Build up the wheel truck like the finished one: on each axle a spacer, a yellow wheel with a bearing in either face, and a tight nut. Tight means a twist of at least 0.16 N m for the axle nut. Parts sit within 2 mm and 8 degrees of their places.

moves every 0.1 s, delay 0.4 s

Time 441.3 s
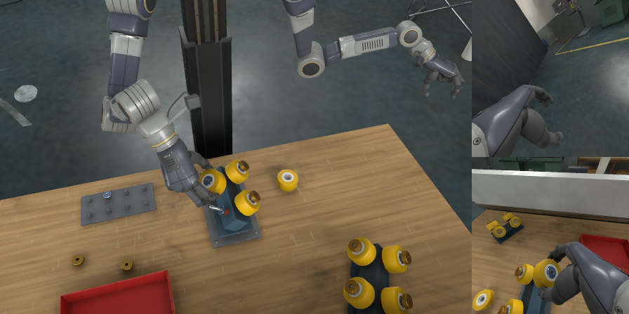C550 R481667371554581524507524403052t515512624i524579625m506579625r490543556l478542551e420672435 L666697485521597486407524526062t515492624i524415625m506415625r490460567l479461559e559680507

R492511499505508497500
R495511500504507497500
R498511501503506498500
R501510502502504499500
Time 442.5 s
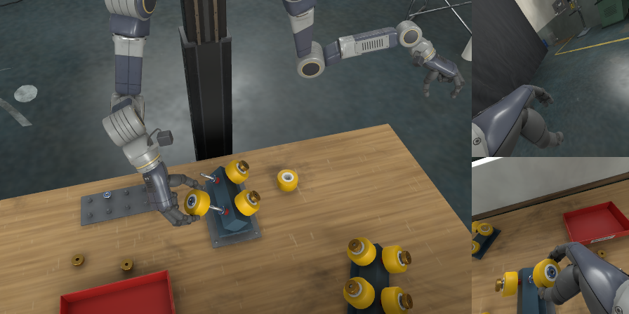C550 R475681369568571519484539409052t515512624i524579625m506579625r490543556l478542551e422678445 L666697485521597486407524526062t515492624i524415625m506415625r490460567l479461559e559680507

hold
hold
hold
hold
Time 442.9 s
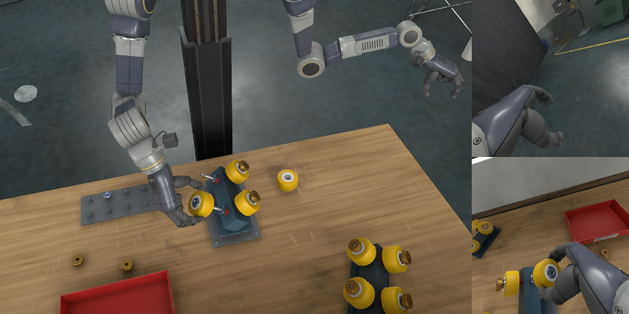C550 R477682369568571519484539409052t515512624i524579625m506579625r490543556l478542551e422678446 L666697485521597486407524526062t515492624i524415625m506415625r490460567l479461559e559680507

hold
R502501502499501499500
R504502502
R505503503
R505504503500500499500
R504505502
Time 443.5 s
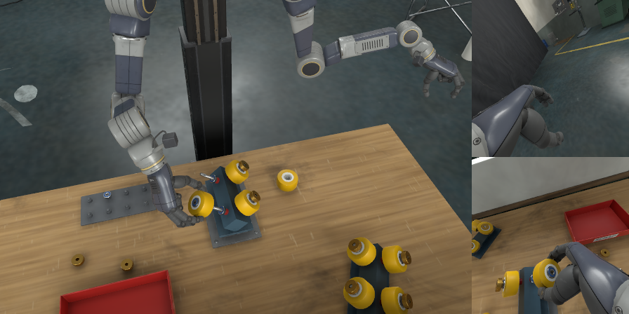C550 R477682369568571518484539409052t515512624i524579625m506579625r490543556l478542551e422678447 L666697485521597486407524526062t515492624i524415625m506415625r490460567l479461559e559680507

R504505502
R504505503
R504505503
R503504502
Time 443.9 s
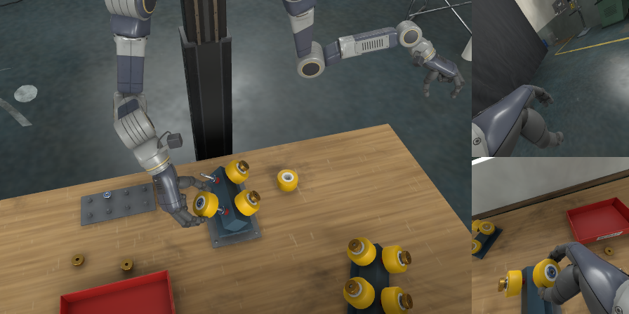C550 R480684370569570518484539409052t515512624i524579625m506579625r490543556l478542551e423679448 L666697485521597486407524526062t515492624i524415625m506415625r490460567l479461559e559680507

R503503502
hold
R500500501
hold
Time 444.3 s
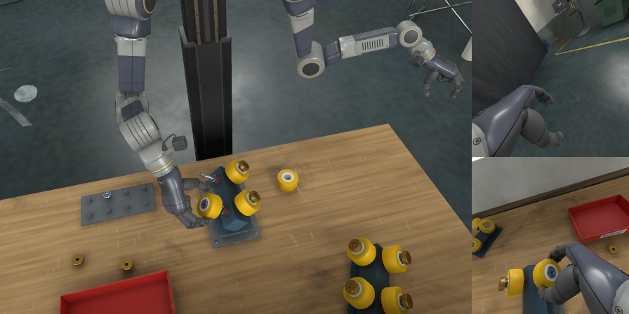C550 R482687371569570518484539409052t515512624i524579625m506579625r490543556l478542551e424679449 L666697485521597486407524526062t515492624i524415625m506415625r490460567l479461559e559680507

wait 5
R499500500
hold
R500500500
hold
hold
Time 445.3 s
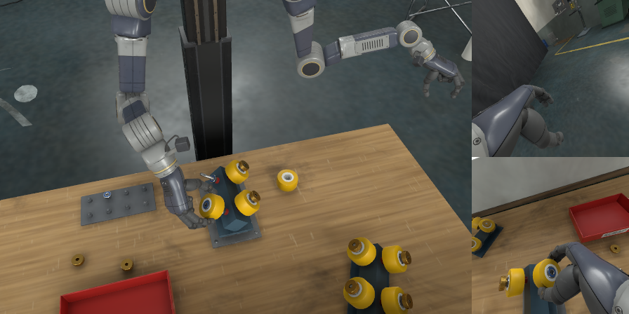C550 R483687371569570518484539409052t515512624i524579625m506579625r490543556l478542551e424680450 L666697485521597486407524526062t515492624i524415625m506415625r490460567l479461559e559680507

hold
hold
hold
hold
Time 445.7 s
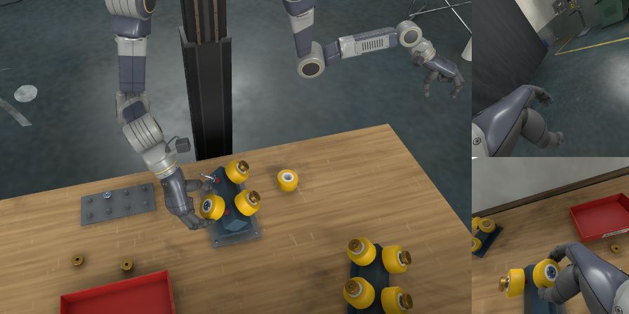C550 R483688371569570518484539409052t515512624i524579625m506579625r490543556l478542551e424679450 L666697485521597486407524526062t515492624i524415625m506415625r490460567l479461559e559680507

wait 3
R500500501
R500501501
R500501501
hold
R499501501
R500501501
hold
hold
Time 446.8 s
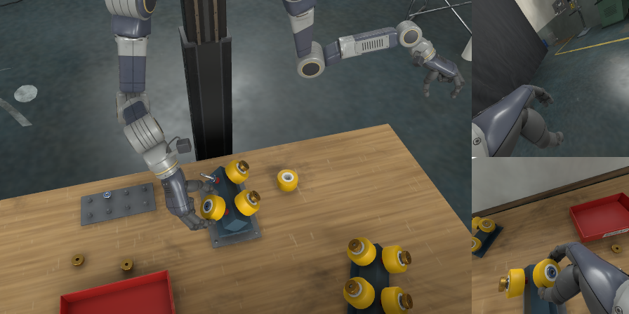C550 R483688371569570518484539409052t515512624i524579625m506579625r490543556l478542551e424680450 L666697485521597486407524526062t515492624i524415625m506415625r490460567l479461559e559680507

hold
hold
Ri497484497m500486497
hold
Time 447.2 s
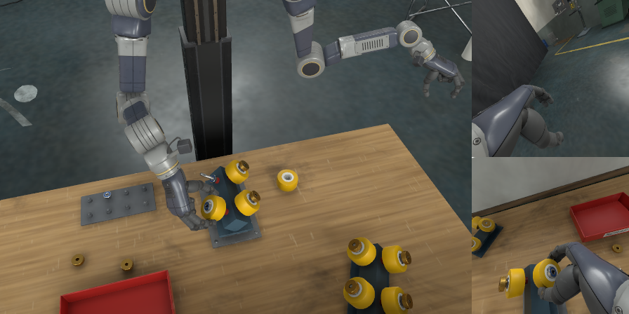C550 R484689371569570518484539409052t515512624i524579625m506579625r490543556l478542551e424680450 L666697485521597486407524526062t515492624i524415625m506415625r490460567l479461559e559680507

hold
hold
R498499502
hold
hold
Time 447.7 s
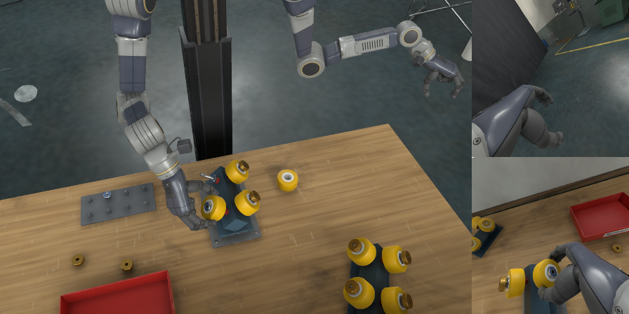C550 R484689371569570518484539409052t515512624i523579625m506579625r490543556l478542551e424680450 L666697485521597486407524526062t515492624i524415625m506415625r490460567l479461559e559680507

R499499501
hold
R500499501
hold
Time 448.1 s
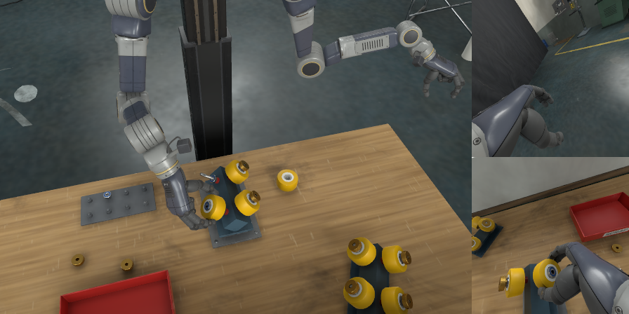C550 R483689371569570518484539409052t515512624i523579625m506579625r490543556l478542551e424680450 L666697485521597486407524526062t515492624i524415625m506415625r490460567l479461559e559680507

hold
hold
hold
hold
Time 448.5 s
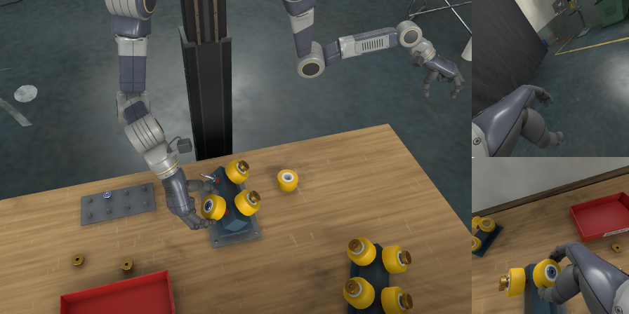C550 R484689371569570518484539409052t515512624i523579625m506579625r490543556l478542551e424680450 L666697485521597486407524526062t515492624i524415625m506415625r490460567l479461559e559680507

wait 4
R500500501500500501500
R501501501
R501501501
R501501501
R500501502
R500501502
R500500501500500501500
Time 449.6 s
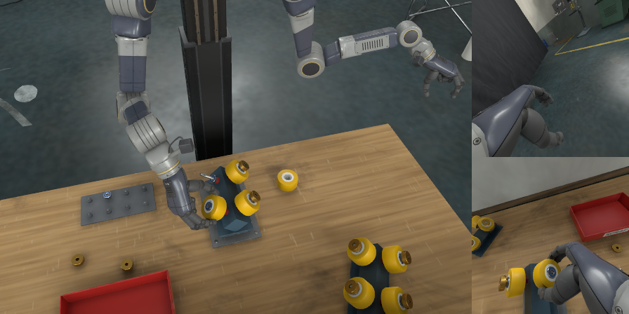C550 R484689371568571518483538409052t515512624i523579625m506579625r490543556l478542551e425680450 L666697485521597486407524526062t515492624i524415625m506415625r490460567l479461559e559680507

R500501501t501530494
R500501501
R500501502
R501500502
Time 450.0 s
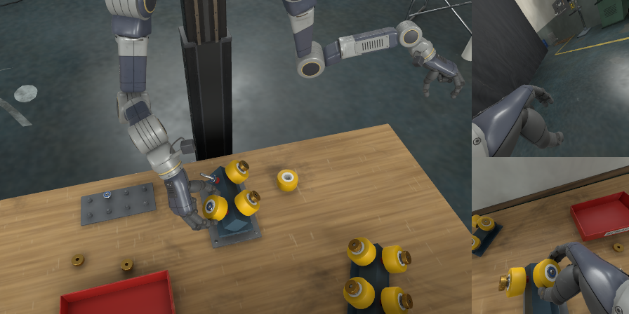C550 R485690371568571518483538409052t515512624i523579625m506579625r490543556l478542551e425680450 L666697485521597486407524526062t515492624i524415625m506415625r490460567l479461559e559680507

R500500502
R500501501
R500501501
R501501502
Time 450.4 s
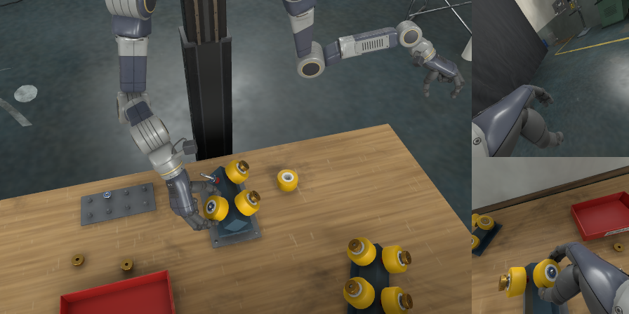C550 R485690371568571518483538409052t514512624i523579625m506579625r490543556l478542551e425680450 L666697485521597486407524526062t515492624i524415625m506415625r490460567l479461559e559680507

hold
hold
hold
hold
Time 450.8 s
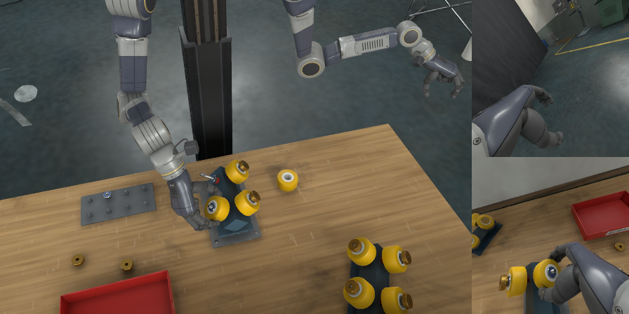C550 R486691372568571518483538409052t514512624i523579625m506579625r490543556l478542551e425680451 L666697485521597486407524526062t515492624i524415625m506415625r490460567l479461559e559680507

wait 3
R499500501t501516498i499492499m501493499
Rt499500500i500499500m500499500
Rt500499500i500502500m500501500
Rt500497500i500503500m500503500
Rt500497500i499503500m500504500
Rt500492500i500507500m500508500r500499502l500499501
Rt501491500i500510500m500510500r500498506l501497503
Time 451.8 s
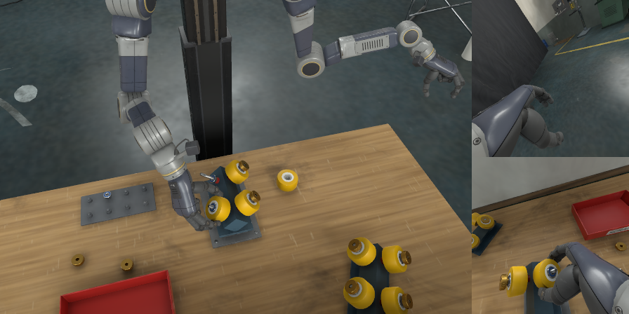C550 R486691372568571518483538409055t514511624i524581625m505580626r490543556l478542551e425680451 L666697485521597486407524526062t515492624i524415625m506415625r490460567l479461559e559680507

Rt501494500i500507500r500499504l500499504
Ri500503500m501504500r500499503l500499503
Rr500499505l500501504
Rr500499505l501499505
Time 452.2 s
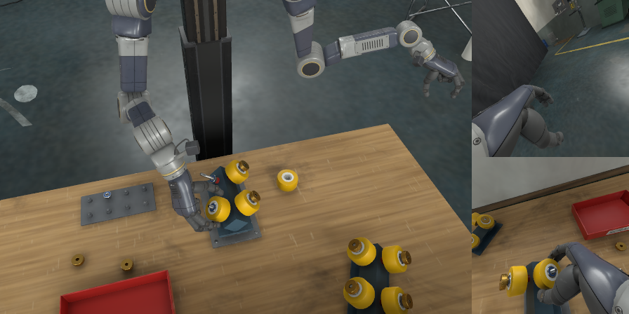C550 R486691372568571518483538409069t514504625i523588625m506588626r490541558l478541552e425680451 L666697485521597486407524526062t515492624i524415625m506415625r490460567l479461559e559680507

hold
Rr500500502
hold
hold
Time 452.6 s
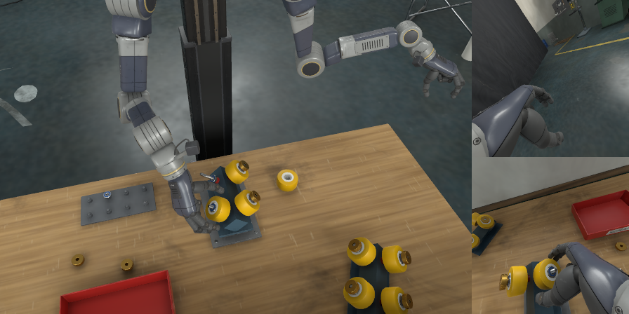C550 R486691372568571518483538409075t515501624i523592625m506592626r490540564l478540557e425680451 L666697485521597486407524526062t515492624i524415625m506415625r490460567l479461559e559680507

R495496500
R492492500
R489488499
R486486498
R484486498t500508500i500496500m500497499r500501499l500500499
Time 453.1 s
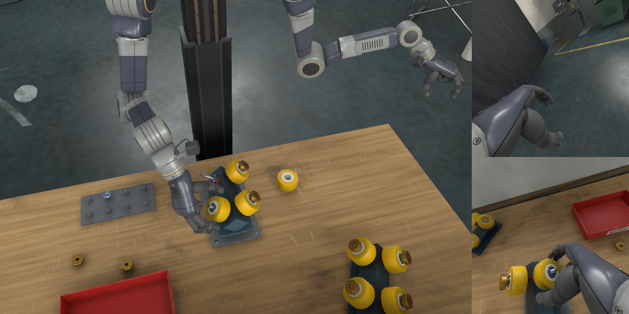C550 R486691372568571518483538409075t515501624i523592625m506592626r490540566l479539559e425680451 L666697485521597486407524526062t515492624i524415625m506415625r490460567l479461559e559680507

R481487499500499500500t500503500r500501500l500500501
R478489502498496502500t500505500l500501500
R477490505496493504500t500513500i500492500m500492500r500500498l500501498
R474492507495491505500t500503500i500498500m500498500r500499500l500500499
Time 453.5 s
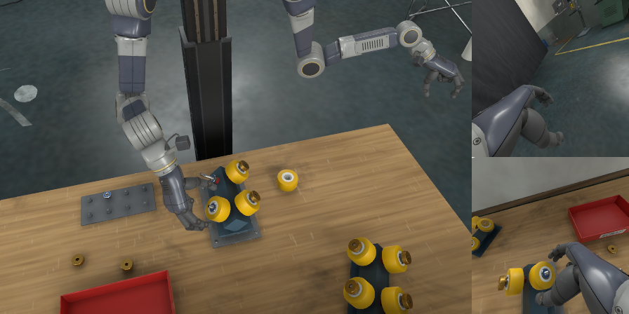C550 R481686371568571518483538409075t515501624i523592625m506592626r490540566l479539559e424679449 L666697485521597486407524526062t515492624i524415625m506415625r490460567l479461559e559680507

R472493508494490506500t500511499i500493500m500493500r500500498l500500498
R470495510493488507500t500496500i500501500m500499500r500500502l500500501e490500504
R468497511493487508500t500498500i500499500m500497500l500500501
R467498511493488508500
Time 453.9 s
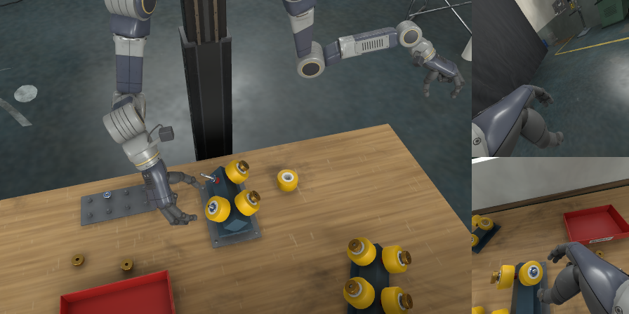C550 R470681372562576520490533406056t515513625i523584625m506585625r490540564l479540558e421679449 L666697485521597486407524526062t515492624i524415625m506415625r490460567l479461559e559680507

R469500512493487508500t500499500m500500501
R470502512493487508500t500508499i500497500m500497500r500500499
R471503512493487507500t500503500m500497500r500499500
R470504513493487508500t500505500i500497500r500500499
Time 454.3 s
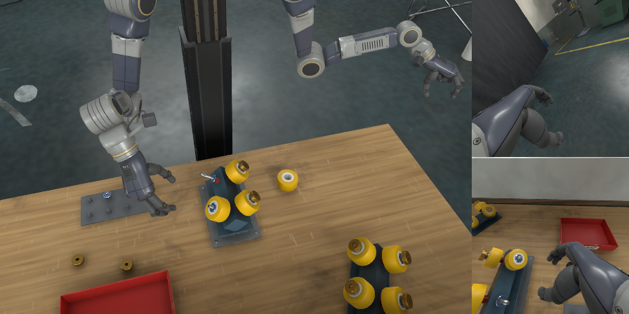C550 R456680377549585521504522402056t515511625i523583625m506583625r490540566l478539559e418679452 L666697485521597486407524526062t515492624i524415625m506415625r490460567l479461559e559680507

R470505514492487508500t501512499i500492500m500492499r500500497l501500498
R471505514493487508500t500503500i500498500m500498500r500501500l501500500
R472505514493488508500t501511498i500494499m500494499r500500499l500500499
R472508514493487508500t499495501i501500500m500500501r500500502l500500502
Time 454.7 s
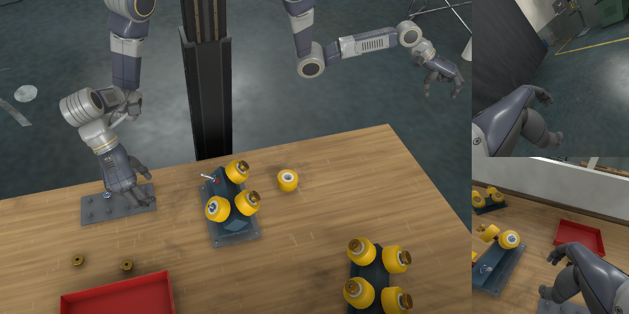C550 R442682382534592519522512403050t515515624i523580625m506580625r490540566l478539559e417680456 L666697485521597486407524526062t515492624i524415625m506415625r490460567l479461559e559680508

R471511513493487508500t499497500i500498500m500498500
R471512513493487508500t499495501m500500501
R473512514493488507500t500499500i499500500
R475513513493489507500t501507500i500498500m500498500r500500499l500500499
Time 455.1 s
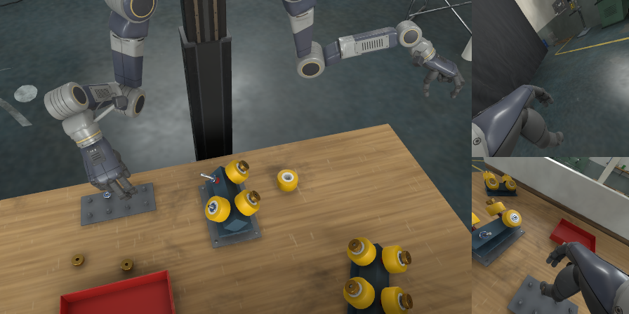C550 R431684387521597515537506407036t516524624i523575625m506575625r490540565l479539558e417681460 L666697485521597486407524526062t515492624i524415625m506415625r490460567l479461559e559680508

R478514512494489507500t500501500i501500500m500499500r499500500l500499500
R481516510495491506500t501508499i500496500m500496499r500500499l500500499
R484517508496493504500t500497500i500499500m500499500r500500501l501500500
R489519506l501500500
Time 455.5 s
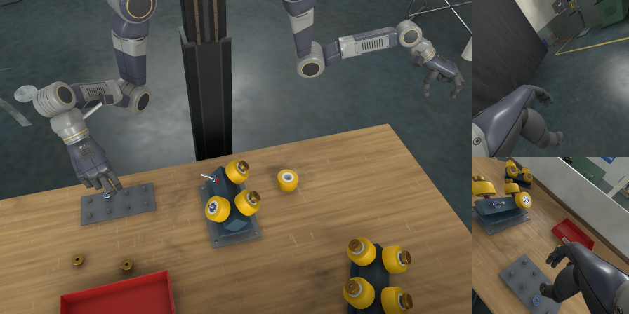C550 R418690392508599506553501415040t515520624i523575625m506575625r490540566l479539560e420682466 L666697485521597486407524526062t515492624i524415625m506415625r490460567l479461559e559680507

R492520504i500501500m500501500
R495518503m500501500
R497515503500500501500
R499513502
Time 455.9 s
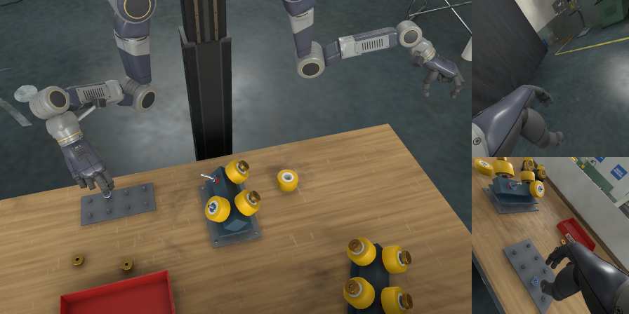C550 R410697396500600500563499423033t515524624i524572625m506572625r490540566l479539559e424683469 L666697485521597486407524526062t515492624i524415625m506415625r490460567l479461559e559680507

R500511501
R500508501
R500506501
R500506500
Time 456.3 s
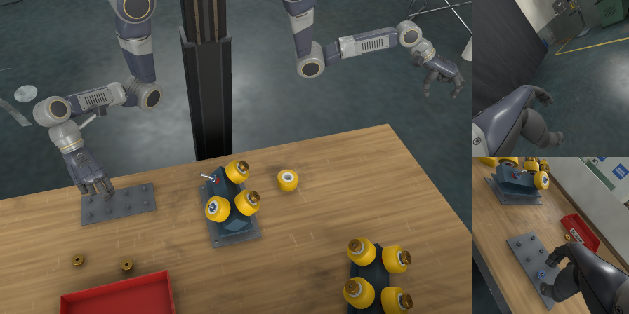C550 R408705397500600500564500423037t515521624i524573625m506573625r490540566l479539560e428684472 L666697485521597486407524526062t515492624i524415625m506415625r490460567l479461559e559680507

R500506500
hold
hold
hold
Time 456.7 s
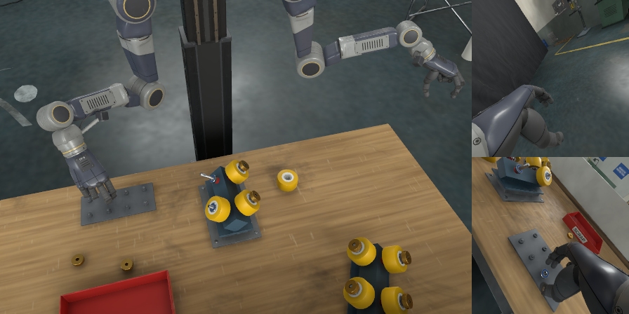C550 R408709397499600500563500423037t515520624i524573625m506573625r490540566l479539560e430684473 L666697485521597486407524526062t515492624i524415625m506415625r490460567l479461559e559680507

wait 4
R499500501
hold
R499501501
R500501501
hold
hold
hold
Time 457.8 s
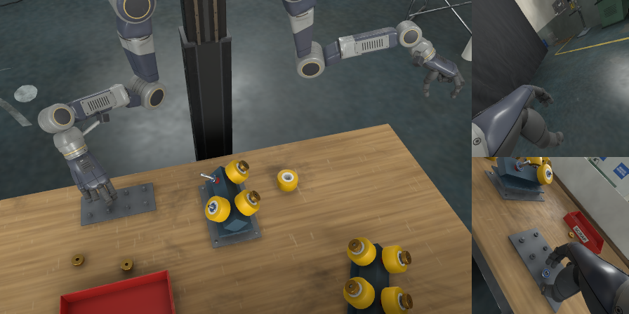C550 R409710396499600500563500423037t515520624i524573625m506573625r490540566l479539560e430684473 L666697485521597486407524526062t515492624i524415625m506415625r490460567l479461559e559680507

R499500501
R499501501
R499502501
hold
R500501501
R500501501
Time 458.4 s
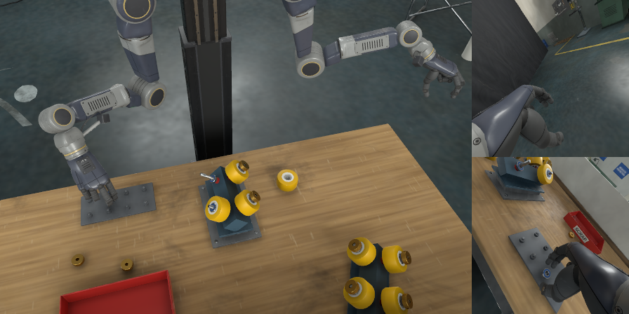C550 R409710397499600500564500423037t515520624i524573625m506573625r490540566l479539560e430684473 L666697485521597486407524526062t515492624i524415625m506415625r490460567l479461559e559680507

R500501501
hold
hold
R499500501t500504500i500496500m500496500
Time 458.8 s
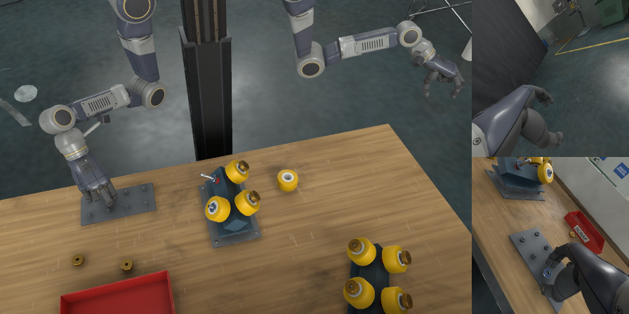C550 R409711397499600500563500423037t515521624i524573625m506573625r490540566l479539560e431684473 L666697485521597486407524526062t515492624i524415625m506415625r490460567l479461559e559680507

Rt500505500i500495500m500495500
hold
Rt500504500i500495500m500495500
Rt500504500i500495500m500495500
Ri500495500m500495500
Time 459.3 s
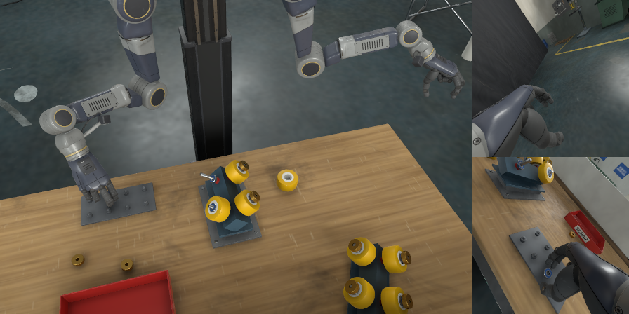C550 R409711397499600500564500423034t515522624i524571625m506571625r490540566l479539560e431684473 L666697485521597486407524526062t515492624i524415625m506415625r490460567l479461559e559680507

Rt500504500i500495500m500495500
Rt500504500i500495500m500495500
Rt500504500i500495500m500495500
Rt500501500i500499500m500499500
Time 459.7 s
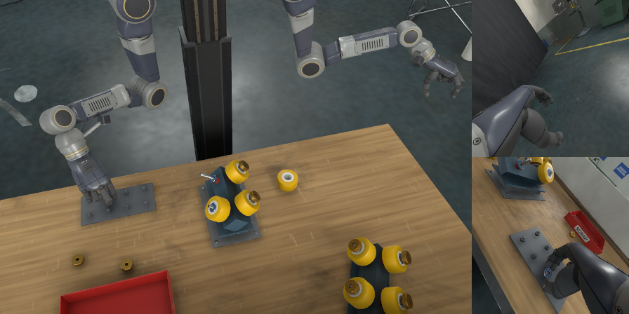C550 R409711397499600500563500423021t515528624i524564625m506564625r490540566l479539560e431684473 L666697485521597486407524526062t515492624i524415625m506415625r490460567l479461559e559680507

Rt500505499i499498499m500499499r500500499l500500499
Rt500510497i499496498m500497498r500500497l500500498
Rt501512496i499495498m500495497l500500497
Rr500500497
Rt501511497i499493498m499494498r500500497l501500497
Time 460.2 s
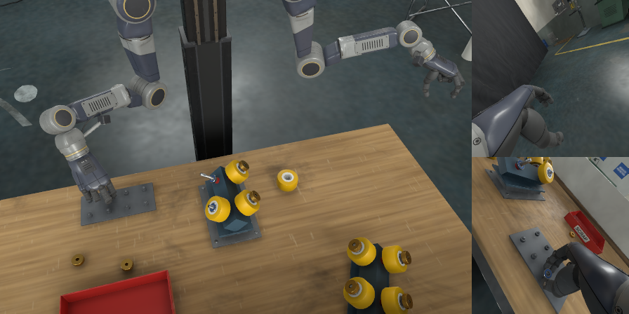C550 R409711397499600500563500423017t515529625i524561626m506561626r490540566l479539560e431684473 L666697485521597486407524526062t515492624i524415625m506415625r490460567l479461559e559680507

Rr500500497
Rr500500497l501501498
Rm500495498r500500497l500500498
hold
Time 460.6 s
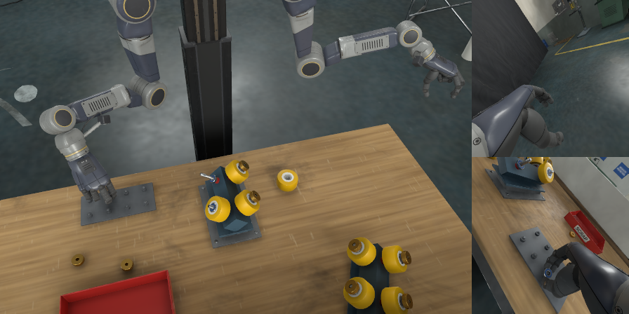C550 R409711397499600500563500423015t515531624i524561625m507560625r490540563l479539557e431684473 L666697485521597486407524526062t515492624i524415625m506415625r490460567l479461559e559680507

Rr500501497l500500498
R499497501
R499495501
R500494501r500501499l500501499
R500494502
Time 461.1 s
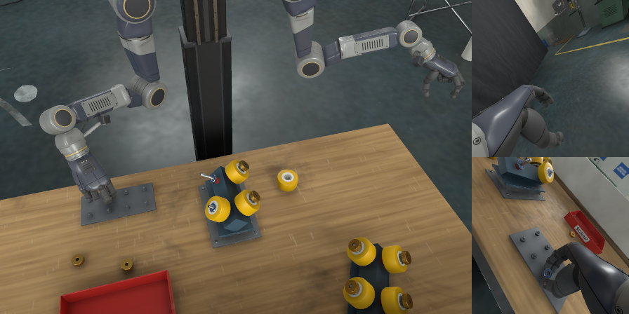C550 R409711397499600500563500423014t515530624i524560625m506560625r490540559l479539554e431684473 L666697485521597486407524526062t515492624i524415625m506415625r490460567l479461559e559680507

R500492502
R499490501r499501499l500501499
R500487501
R501484501
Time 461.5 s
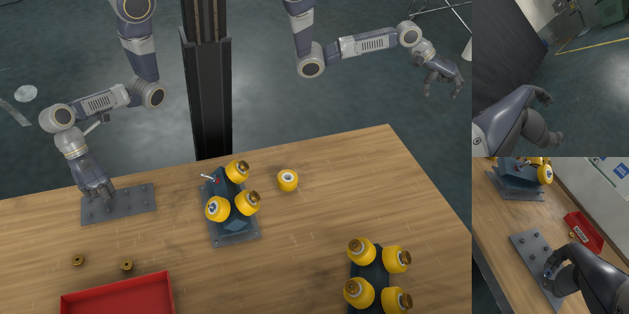C550 R409710397499600500563500423014t515531624i524560625m506560625r490541557l479540552e430684473 L666697485521597486407524526062t515492624i524415625m506415625r490460567l479461559e559680507

R503480501
R505475502
R508472501e487498496
R512470501
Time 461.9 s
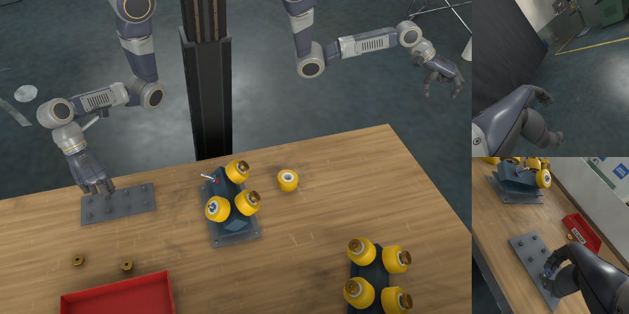C550 R409705397499600500564500423014t515531624i524560625m506560625r490542556l478541551e429684472 L666697485521597486407524526062t515492624i524415625m506415625r490460567l479461559e559680507

R516469502500499499500
R522469503500498499500
R528469503500497500500
R534469503500496500500
